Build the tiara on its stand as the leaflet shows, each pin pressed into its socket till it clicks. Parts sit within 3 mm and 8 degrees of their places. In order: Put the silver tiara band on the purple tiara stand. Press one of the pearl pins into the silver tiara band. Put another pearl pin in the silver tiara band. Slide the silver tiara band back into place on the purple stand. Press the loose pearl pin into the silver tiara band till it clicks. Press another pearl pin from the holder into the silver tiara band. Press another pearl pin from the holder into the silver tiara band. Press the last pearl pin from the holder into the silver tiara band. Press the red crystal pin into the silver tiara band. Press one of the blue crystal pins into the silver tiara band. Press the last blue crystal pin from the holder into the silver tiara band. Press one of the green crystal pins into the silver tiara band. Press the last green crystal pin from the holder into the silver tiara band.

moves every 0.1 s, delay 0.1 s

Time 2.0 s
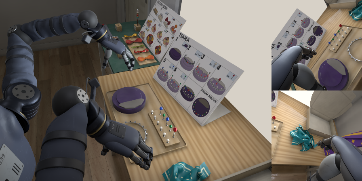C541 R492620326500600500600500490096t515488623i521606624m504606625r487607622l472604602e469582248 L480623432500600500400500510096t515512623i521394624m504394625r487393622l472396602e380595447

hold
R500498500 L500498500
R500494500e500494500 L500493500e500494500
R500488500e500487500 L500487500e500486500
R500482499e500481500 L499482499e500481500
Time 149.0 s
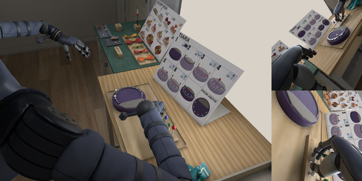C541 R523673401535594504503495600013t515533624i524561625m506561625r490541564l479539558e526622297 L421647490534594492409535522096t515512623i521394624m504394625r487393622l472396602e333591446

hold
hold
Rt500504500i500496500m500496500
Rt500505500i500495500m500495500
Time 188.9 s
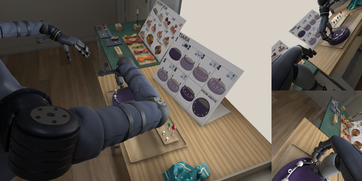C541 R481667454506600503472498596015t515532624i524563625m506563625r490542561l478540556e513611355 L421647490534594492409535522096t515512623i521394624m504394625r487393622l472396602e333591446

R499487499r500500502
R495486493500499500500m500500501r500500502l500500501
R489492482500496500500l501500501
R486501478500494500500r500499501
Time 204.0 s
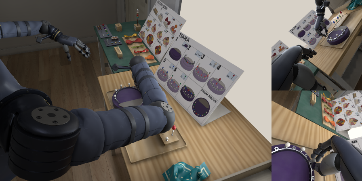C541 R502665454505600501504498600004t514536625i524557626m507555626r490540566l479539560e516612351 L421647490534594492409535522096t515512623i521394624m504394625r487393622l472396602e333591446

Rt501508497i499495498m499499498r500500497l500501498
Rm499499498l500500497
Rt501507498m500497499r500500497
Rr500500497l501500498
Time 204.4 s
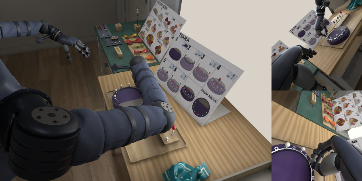C541 R502665454505600501504498600003t515537624i524557625m506553624r490540564l479539558e516612351 L421647490534594492409535522096t515512623i521394624m504394625r487393622l472396602e333591446

Ri498495498r500500497l501501498
R500501500t501507498r500500497l501501498
R501502500r500500497l500500498
R501503500t501508498i499494499l500500498
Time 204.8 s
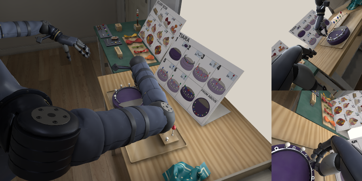C541 R502665454505600502504498600002t515537624i524556625m507552625r490540561l479540555e516612351 L421647490534594492409535522096t515512623i521394624m504394625r487393622l472396602e333591446

R501505499t501509497i499494498r500501497l500500498
R500506499t501510497i499493498m499498499l500501498
R501507499
R501508500r499501499l500501499
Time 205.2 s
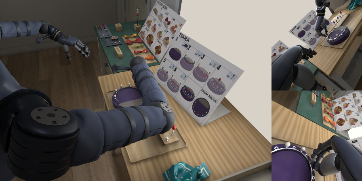C541 R502665454505600502504498600002t514537624i524556625m506552624r490541557l479540552e516612351 L421647490534594492409535522096t515512623i521394624m504394625r487393622l472396602e333591446

R501508500m500498499l500501499
R501508499
R501508499i498493497r500502499
hold
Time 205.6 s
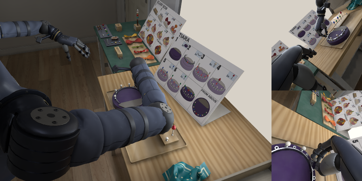C541 R502666454505600502504498600000t514538624i524556626m506552624r490542557l478542551e516613351 L421647490534594492409535522096t515512623i521394624m504394625r487393622l472396602e333591446

Rt502507498i498494498
Rt501503499i500499500
Rt501500501i500501501m500501501r500499501l500500501
Rt501500500r500499502l500499502
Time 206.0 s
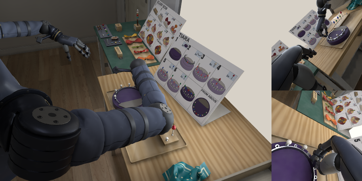C541 R502668454505600501504498600000t515542623i523552624m506551624r490543556l479542551e515613351 L421647490534594492409535522096t515512623i521394624m504394625r487393622l472396602e333591446

Ri500499500
Rt500501499m500500499r500501500l500500499
Rt499500499i500500499r500501498
Rt499498500i500503500m500502500
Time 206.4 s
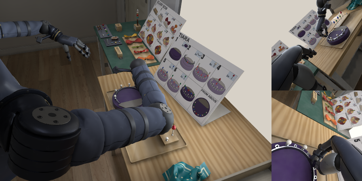C541 R502668454505600501504498600000t515542623i523552625m506552624r490543557l478541552e515613351 L421647490534594492409535522096t515512623i521394624m504394625r487393622l472396602e333591446

Rt500496500i500504500m500504500r500500499
Rt500495500i500505500m500505500
Rt500494501i500506501m500508501r500498504l500499504
Rt500494502i500506501r500497506l501498505
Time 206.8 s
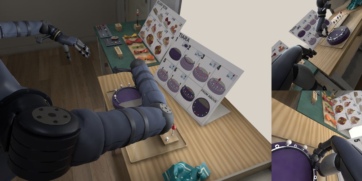C541 R502668454505600501504498600002t515538623i523556624m506555624r490543556l478541551e515613351 L421647490534594492409535522096t515512623i521394624m504394625r487393622l472396602e333591446

Rt500495502m500505501r500498507l500498506
Rr500499506l500499505
Rt500498500i500501500
R500499500
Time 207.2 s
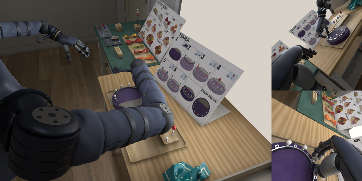C541 R502668454505600501504498600015t514532625i523562625m506562625r490540563l479539558e515613351 L421647490534594492409535522096t515512623i521394624m504394625r487393622l472396602e333591446

R500498500r500500501
R499495500r500500501
R499492500t501501500
R500492501t501505499i500498500m500498500r500500499
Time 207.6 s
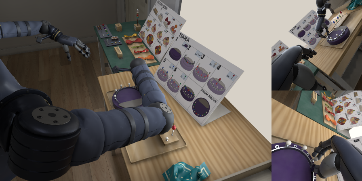C541 R502667454505600501504498600016t515531624i523562625m506562625r490540566l479539559e516613351 L421647490534594492409535522096t515512623i521394624m504394625r487393622l472396602e333591446

R500494501t501500500i501500500m501500500r500500501
Rt500504499i500498499m500498499r500500499
Rt500499500i501500500m501500500r500500501
Ri500500501
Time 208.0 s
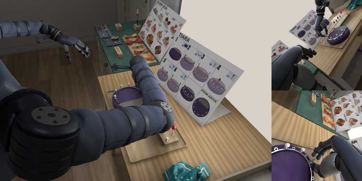C541 R502664454505600501504498600012t515534624i524561625m506561625r490540566l479539559e516612351 L421647490534594492409535522096t515512623i521394624m504394625r487393622l472396602e333591446

Rt500498501i500500501m500501501
Rt500502501i500496500m500497501
Rt500503500i500493499m500495500
Rt500505500m500494500
Rt500505500i500495500m500494500
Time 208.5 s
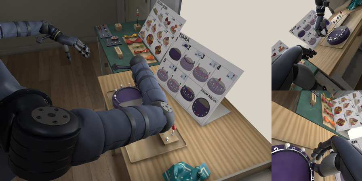C541 R502664454505600501504498600009t515534625i524558625m507559626r490540566l479539559e516612351 L421647490534594492409535522096t515512623i521394624m504394625r487393622l472396602e333591446

Ri500496500m500494500
Rt500501499i499500500m500499499
Rt500506498i499498499m499498498r500500499
Rt501508497m499498498r500500497l500500498
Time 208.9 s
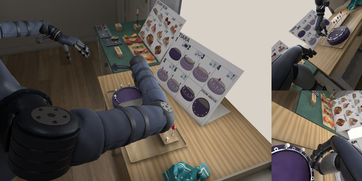C541 R502664454505600502504498600003t515536625i524554626m507554626r490540566l479539559e516612351 L421647490534594492409535522096t515512623i521394624m504394625r487393622l472396602e333591446

Rt501508498i499496499m499497499
Rr500500497l501500497
Rt500506498i499496498m500498499r500500497
Rt500507498i499495498l501501498
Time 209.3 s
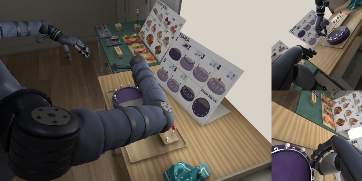C541 R502664454505600501504498600001t515538624i524555626m506553625r490540563l479539557e516612351 L421647490534594492409535522096t515512623i521394624m504394625r487393622l472396602e333591446

Rr500500497l500500498
Rl500500498
R500501499r500501498l500501498
hold
R500503499
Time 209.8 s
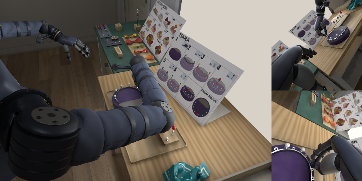C541 R502664454505600502504498600000t515539624i524554625m506553625r490541559l479540553e516612351 L421647490534594492409535522096t515512623i521394624m504394625r487393622l472396602e333591446

R500504498r500501499
R500505498m500498500r500501500
R500507499l500500501
R500508499r500500501
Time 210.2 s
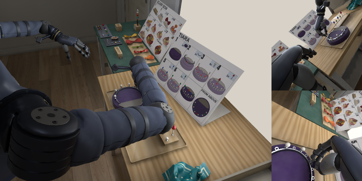C541 R502665454506600502504498600000t515539624i524554625m506553625r490542559l479541553e516612351 L421647490534594492409535522096t515512623i521394624m504394625r487393622l472396602e333591446

R500509499
R501508499
R501507499
hold
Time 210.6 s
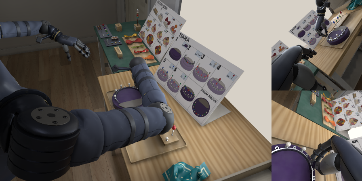C541 R502666454506600502504498600000t515539624i524554625m506553625r490542560l479541554e516613351 L421647490534594492409535522096t515512623i521394624m504394625r487393622l472396602e333591446

hold
R500505500t501505499i499496499m500499500e501498501
R500503500t500502500i500499500
R500500500t500499500i500501500m500501500
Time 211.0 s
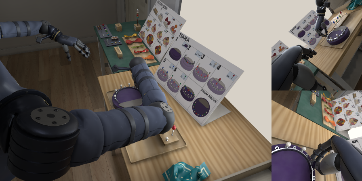C541 R502665454506600502504498600000t515538624i524554626m506553625r490542560l479541554e516612351 L421647490534594492409535522096t515512623i521394624m504394625r487393622l472396602e333591446

R500497500t500498500i500503500m500503500
R501491499t500497500i500504500m500504500
R502486495500499500500t500494500i500507500m500507500r500500501l500500501
R507487481501497498500m500507500r500499503l500499503
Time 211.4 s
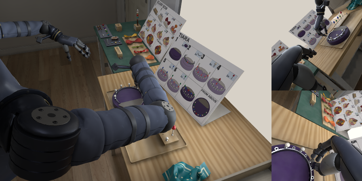C541 R502663454505600501504498600006t515535625i524558626m506556625r490542560l479541554e517611351 L421647490534594492409535522096t515512623i521394624m504394625r487393622l472396602e333591446

R513491465501494496500r500499505l500499504
R518496454501493495500l500499504
R520499449501492495500r500500503
R520502447501491495500e524494446
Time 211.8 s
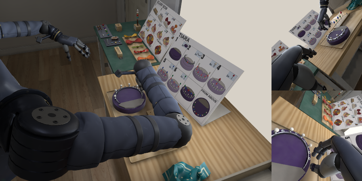C541 R508660438512599504495497600016t515531624i524562626m506562625r490541564l479539558e526610338 L421647490534594492409535522096t515512623i521394624m504394625r487393622l472396602e333591446

R520502447502491495500
R520503446502491495500
R520504446501491495500
R520504447501491495500
